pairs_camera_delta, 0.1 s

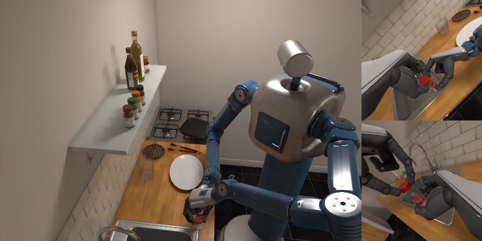R 95 532 1314, 11 86 -51, -99 7 -10, 36, tips 21 37 176, 34 93 178, 10 95 178, -14 61 80, -31 59 72. L 98 461 1253, 0 83 56, 93 21 -31, 29, tips 21 -39 177, 34 -89 178, 9 -90 178, -14 -60 80, -31 -59 72. Camera 1353, 0 -83 -56

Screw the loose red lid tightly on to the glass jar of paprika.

R: position x=+6 y=+2 z=-4 rotation rx=-0.1 ry=-1.0 rz=-0.7 grip=-15 thumb thumb_x=+5 thumb_y=+30 thumb_z=-9 index index_x=-2 index_y=-14 index_z=-4 middle middle_x=-1 middle_y=-15 middle_z=-5 ring ring_x=+0 ring_y=+0 ring_z=+0 little little_x=+1 little_y=+0 little_z=+0 | L: position x=-1 y=+0 z=+0 grip=-15 thumb thumb_x=+3 thumb_y=-32 thumb_z=-10 index index_x=-3 index_y=+16 index_z=-5 middle middle_x=+0 middle_y=+14 middle_z=-6 ring ring_x=+0 ring_y=+0 ring_z=+0 little little_x=+1 little_y=+0 little_z=+0
